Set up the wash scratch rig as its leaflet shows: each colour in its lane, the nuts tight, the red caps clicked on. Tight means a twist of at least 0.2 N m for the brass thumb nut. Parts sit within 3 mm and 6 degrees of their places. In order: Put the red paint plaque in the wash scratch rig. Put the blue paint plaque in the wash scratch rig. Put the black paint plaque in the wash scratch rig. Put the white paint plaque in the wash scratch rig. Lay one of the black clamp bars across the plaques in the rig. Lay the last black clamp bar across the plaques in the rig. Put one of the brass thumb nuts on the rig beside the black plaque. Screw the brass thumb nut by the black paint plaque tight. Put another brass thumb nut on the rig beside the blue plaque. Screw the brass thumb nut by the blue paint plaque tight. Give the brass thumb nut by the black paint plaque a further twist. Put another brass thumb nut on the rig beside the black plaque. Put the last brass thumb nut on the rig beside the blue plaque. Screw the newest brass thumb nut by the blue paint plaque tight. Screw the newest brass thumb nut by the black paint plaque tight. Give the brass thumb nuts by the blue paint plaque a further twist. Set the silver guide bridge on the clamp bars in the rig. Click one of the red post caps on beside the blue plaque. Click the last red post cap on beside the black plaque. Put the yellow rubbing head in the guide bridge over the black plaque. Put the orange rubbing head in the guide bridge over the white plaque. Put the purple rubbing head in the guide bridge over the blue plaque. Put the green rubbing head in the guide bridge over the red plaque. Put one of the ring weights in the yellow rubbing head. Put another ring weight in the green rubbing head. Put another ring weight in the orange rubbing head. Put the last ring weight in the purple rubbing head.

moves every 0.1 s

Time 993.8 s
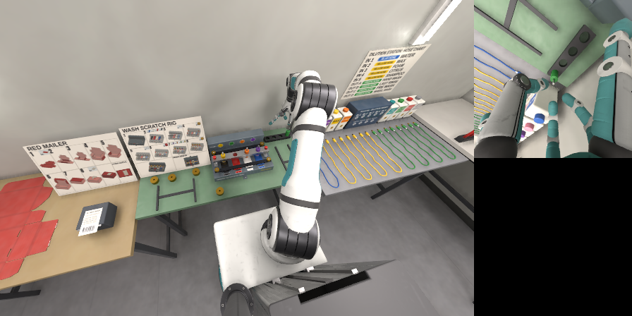C555 R582666442515599503510495599034t500475646i611464631m515520647r486520647l387463629e553568344 E486554

R523522520502506498500
R516532513501503499500
R510531507
R505525503
R501517499
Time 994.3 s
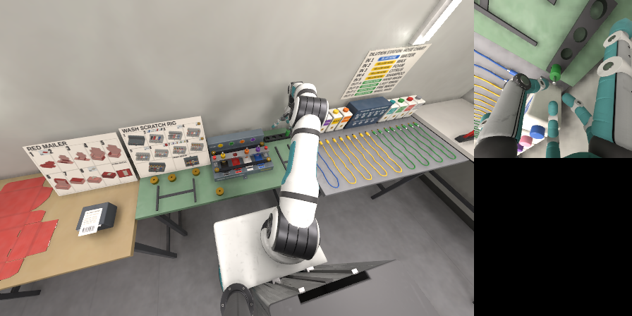C555 R589681447517599503514494599034t500475646i611464631m515520647r486520647l387463629e557583351 E486554

R499510498
R499504498
hold
hold
hold
hold
R499499499
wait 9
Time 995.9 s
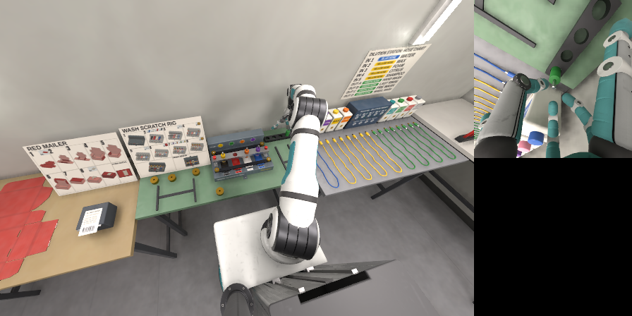C555 R588683447517599504514494599034t500475646i611464631m515520647r486520647l387463629e557583352 E486554

R499501498
R499503498
R500504499
R500504499
R500504499
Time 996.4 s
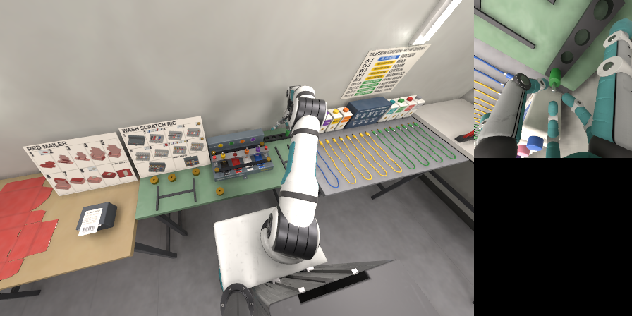C555 R588685447517599504514494599034t500475646i611464631m515520647r486520647l387463629e557584352 E486554

R500505499
R500505499
R500505499
R500504498
R500505498
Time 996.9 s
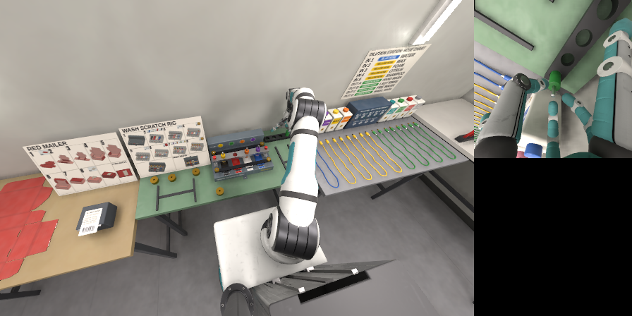C555 R588688447517599504514494599034t500475646i611464631m515520647r486520647l387463629e557586353 E486554

R500505498
R500504499
R500503499
R499504499
R499504499
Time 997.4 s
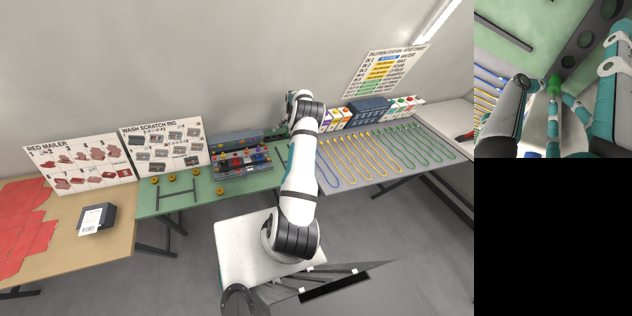C555 R588692446517599504514494599034t500475646i611464631m515520647r486520647l387463629e558587353 E486554

R500504500
R500504500
R500504500
R500504500
R500504499
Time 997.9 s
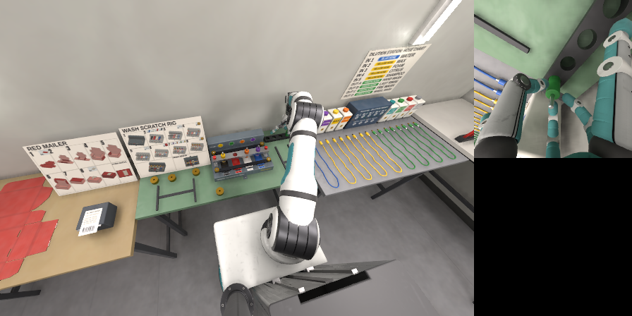C555 R588694447517599504514494599034t500475646i611464631m515520647r486520647l387463629e558590354 E486554

R500504498
R501502498
hold
R500499499
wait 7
R501500499
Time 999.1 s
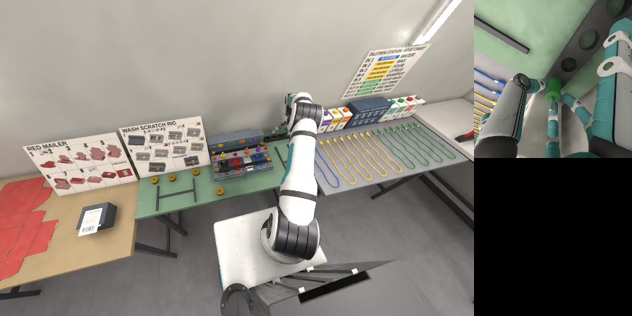C555 R589696447517599504514494599034t500475646i611464631m515520647r486520647l387463629e558590354 E486554

R501501499
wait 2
R500499499
hold
Rt500501500i502499498m499499500r501498500
Rt500504500m497496500r503496500
Rr503495500
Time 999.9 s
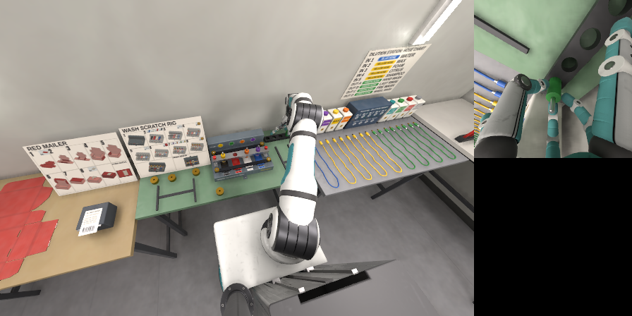C555 R589696447517599504514494599029t500477646i612463630m514518647r487518647l387463629e558591354 E486554

Rt500504500m497496500r503495500
Rt500504501m497496500r503495500
Rt500504501m497496500r504495500
Rt500502498m498498498r502497498
Rt500507495i498501502m495494496r505493495l504501504
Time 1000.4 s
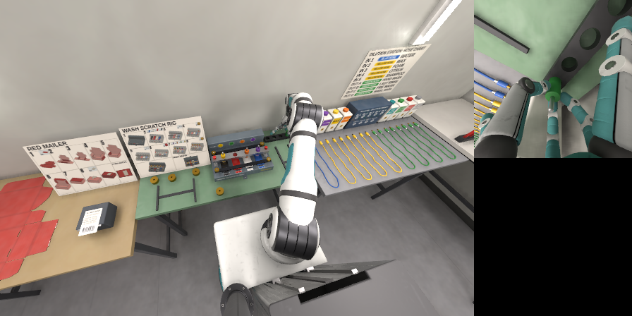C555 R589696447517599504514494599022t500480647i613463629m512516647r489514648l387463629e558591354 E486554

Rt500513492i495502505m492490493r508490492l506502505
Rt500515492i492503507m492490493r508490492l506502505
Ri492503506m492489493r508490493l506502505
Ri493502505l506502505
Ri494502505l506502505
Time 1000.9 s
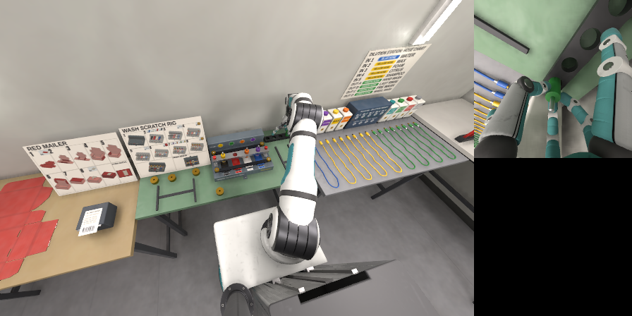C555 R589696447517599504514494599020t500481646i603467638m511515646r490513646l396466636e558591354 E486554

Ri494502504l506502504
Ri493502504l506502504
Ri496501503l506502504
Ri496501502l507502504
R500498499i496501502
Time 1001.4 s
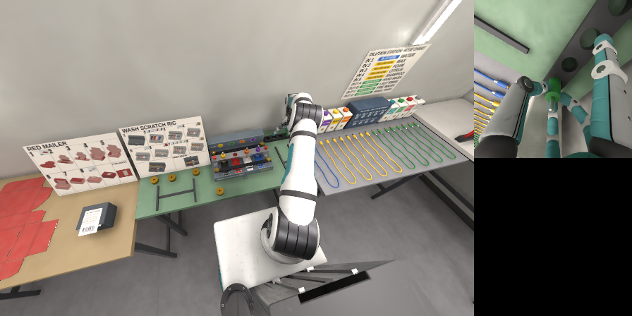C555 R589696447517599504514494599020t500481646i595469643m511515646r490513646l405469643e558591354 E486554

R500497499i499500500
R500496499i498501501l503501501
R500495499i497501501l503501501
R500494499
R500493498l502501501
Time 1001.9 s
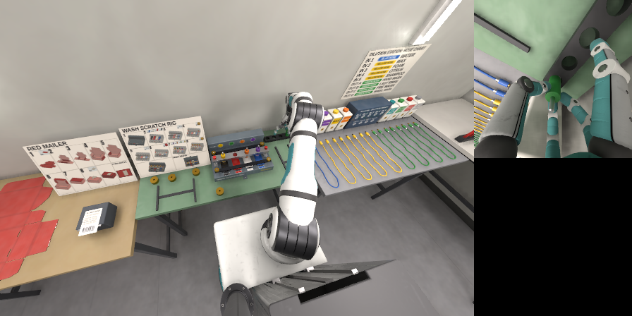C555 R589694447517599504514494599020t500481646i591471644m511515646r490513646l410471644e558590354 E486554

R500493498i498501501
R500492499
R500493499
R500493499
R500494499
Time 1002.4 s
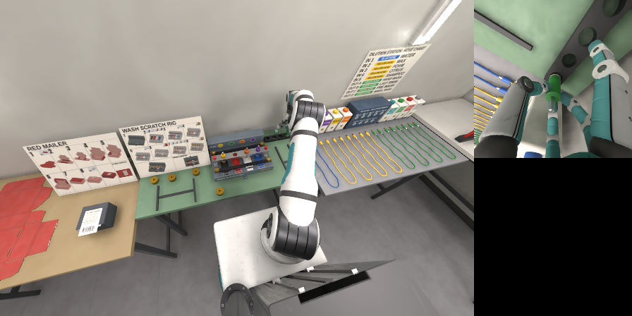C555 R589691447517599504514494599020t500481646i589471645m511515646r490513646l411471645e558588353 E486554

R500494499
R500494499
R499494499
R499495499
hold
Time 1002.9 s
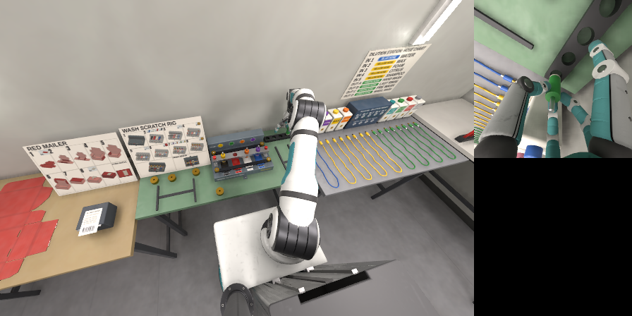C555 R589689447517599504514494599020t500481646i589471645m511515646r490513646l411471645e558587353 E486554

hold
hold
hold
Rm493489493r507490494
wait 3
R500491498t500517490m491487492r508488493
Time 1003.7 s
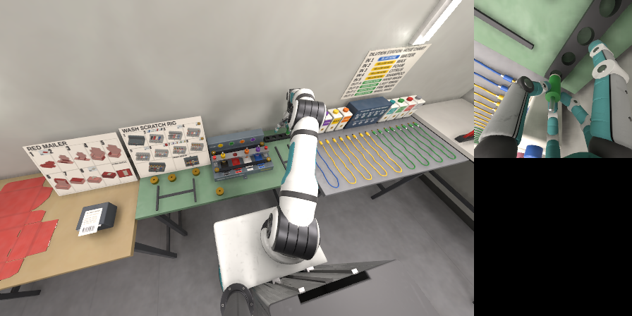C555 R589689447517599504514494599020t500481646i589471645m511514646r490513646l411471645e558587353 E486554

R500481498t500522486m489484489r511485490
R498470499
R495463499m488483488r511485489
R489460495500501500500
R482461491500502500500
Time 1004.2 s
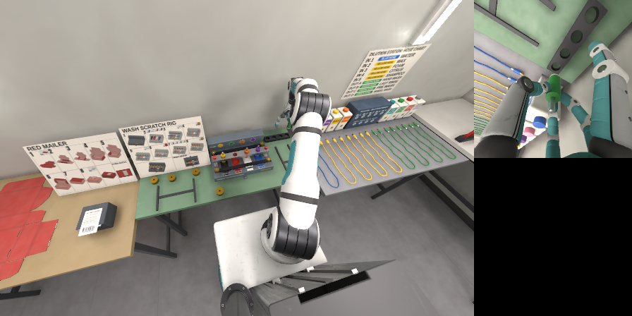C555 R586672446517599504515494599020t500482645i589471645m511514646r490513646l411471645e556578349 E486554

R475465486500503500500
R470471483500504501500
R464480479500505501500
R460488477499506501500
R459493476499506501500
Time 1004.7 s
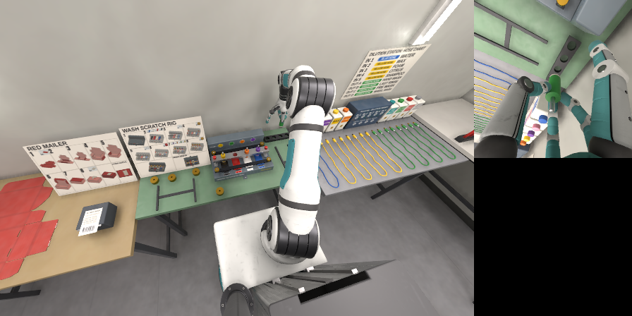C555 R567660436516599502524494597019t500482645i589471645m511514646r490513646l411471645e548562340 E486554

R459496475499506501500
R459498474500507501500
R458499475500507501500
R459499476499506501500
R461499477499506501500
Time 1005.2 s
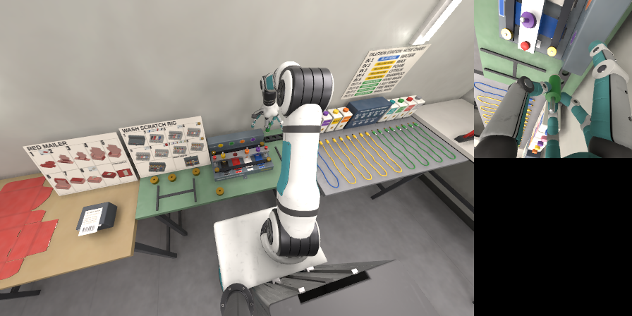C555 R545660422515599500535494593019t500482645i589471645m511514646r490513646l411471645e539553332 E486554

R462498476500507502500
R463497474500507502500
R462496474499506501500
R460497475499506501500
R460498475499507501500
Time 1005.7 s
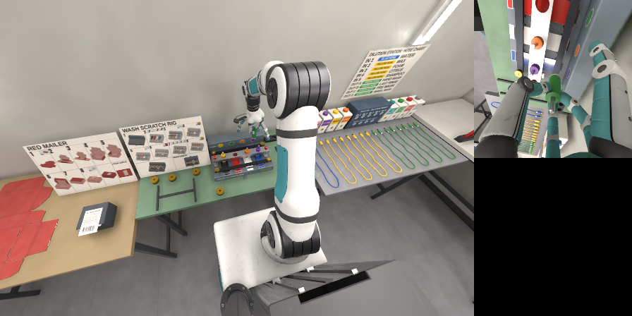C555 R524659409514599498547495588019t500482645i589471645m511514646r490513646l411471645e532546324 E486554

R461498474500507501500
R462499473500505501500
R463501471499503501500
R466505470499503501500
R470510471500503501500
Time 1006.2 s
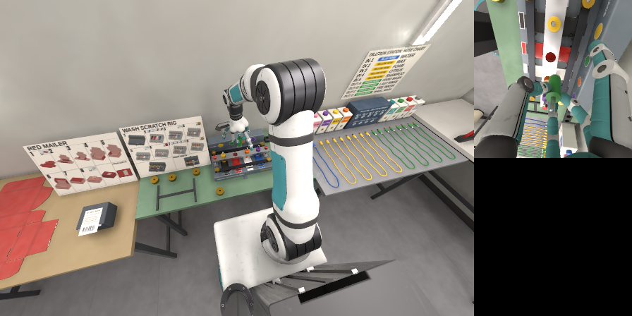C555 R503661394513599497554496584019t500482645i589471645m511514646r490513646l411471645e525543316 E486554

R480515477
R489520485
R496519493
R498513498
R500506499
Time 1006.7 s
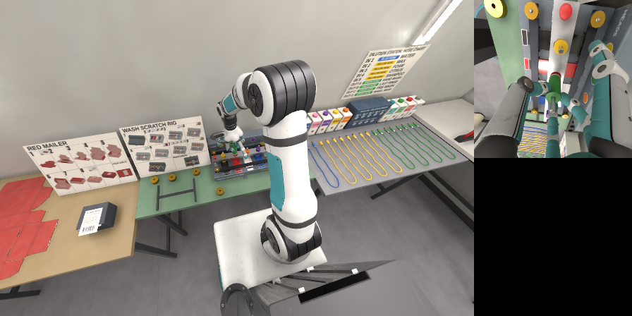C555 R498670388512599497555496583019t500482645i589471645m511514646r490513646l411471645e522544316 E486554

hold
hold
hold
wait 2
R503499500
hold
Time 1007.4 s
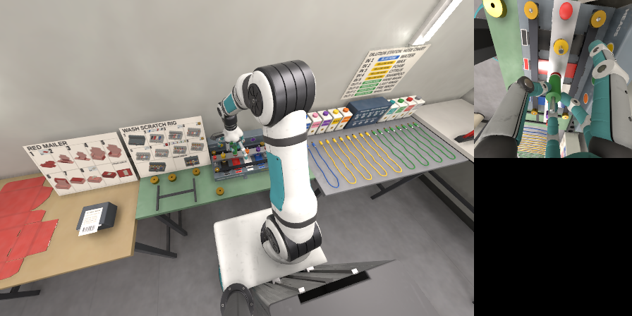C555 R499670388512599497555496583019t500482645i589471645m511515646r490513646l411471645e522544317 E486554

hold
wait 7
R501500500
hold
R501501501
R501502501
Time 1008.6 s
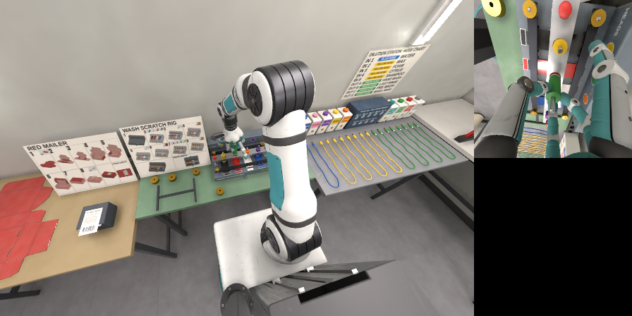C555 R499671389512599497555496583019t500482645i589471645m511515646r490513646l411471645e522544317 E486554

R501502501
hold
hold
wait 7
R502500499
R502501499
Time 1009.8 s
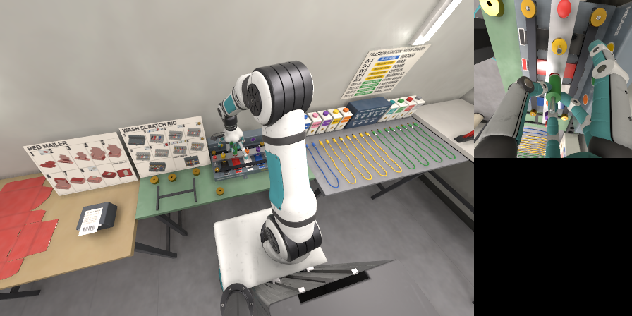C555 R499671389512599497555496583019t500482645i589471645m511515646r490513646l411471645e521545318 E486554

R501502499
R501501499
R501500499
R502500499
R501501499
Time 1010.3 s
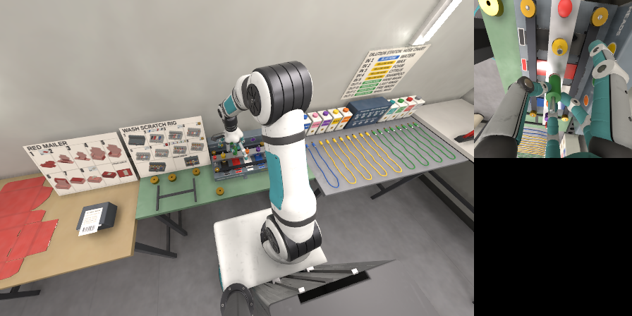C555 R499672389512599497555496583019t500482645i589471645m511515646r490513646l411471645e521545318 E486554

R501502499
R501502499
R502502499
R502502499
R502502499
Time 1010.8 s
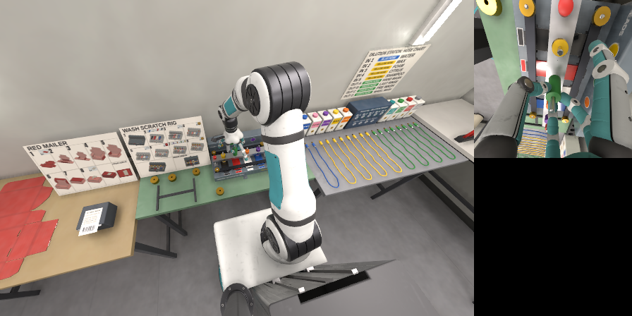C555 R499674389512599497555496583019t500482645i589471645m511515646r490513646l411471645e521545319 E486554

R501502500
R501503500
R501504499
R501504499
R500504500
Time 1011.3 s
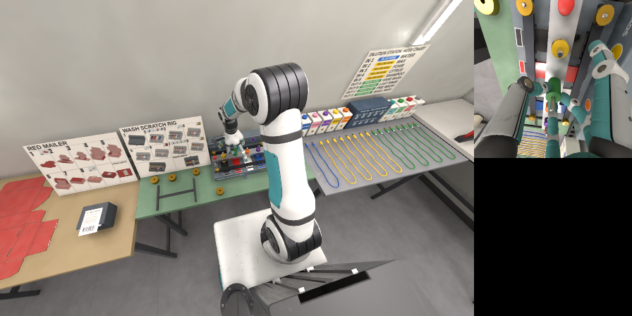C555 R499677389512599497555496583019t500482645i589471645m511515646r490513646l411471645e521546320 E486554

R500505500t501521487m488482487r511486490
R501505500
R501505500
R501505500
R501505499
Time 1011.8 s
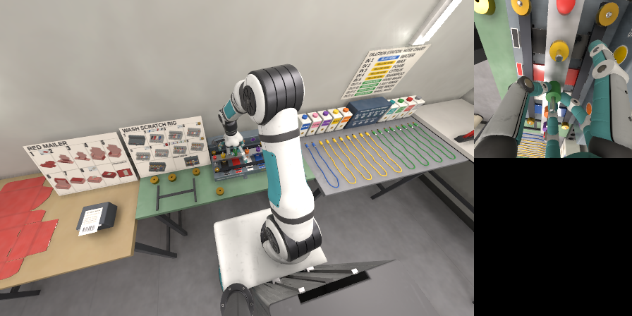C555 R499680389512599497555496583019t500482645i589471645m511514646r490513646l411471645e520548322 E486554

R501505499
R501504499
R501502499
hold
R501500499
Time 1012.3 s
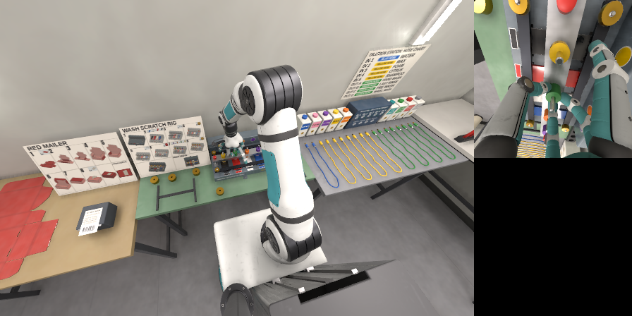C555 R499682389512599497555496583019t500482645i589471645m511515646r490513646l411471645e519549323 E486554

R501501499
R501501499
R501501499
R501501499
hold
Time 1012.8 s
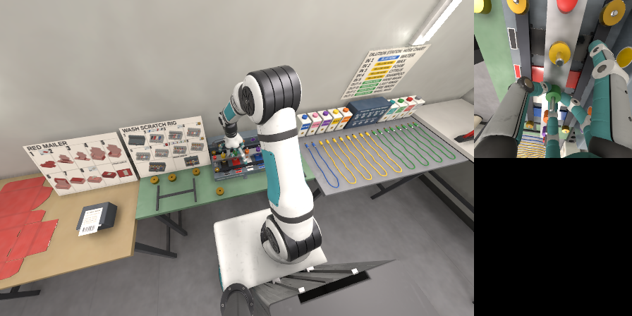C555 R499683389512599497555496583019t500482645i589471645m511514646r490513646l411471645e519549324 E486554

R500500499
hold
hold
R501499499
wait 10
Rt500512493m493489493r507492495
Rt500501500m499499500r501499500
Rt500499500m500501500r500501500
Rm501501500r500501500
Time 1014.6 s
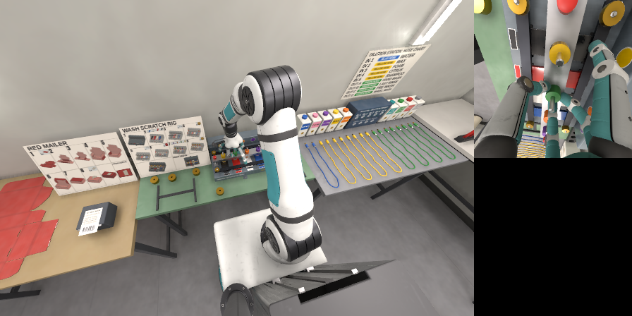C555 R499682389512599497555496583023t500480646i589471645m511516647r489514647l411471645e519549323 E486554

Rt500500499r500501499
Rt500499499
Rt500497499m503503499r498503499
R501499499t500497500m503503500
Rm503503500
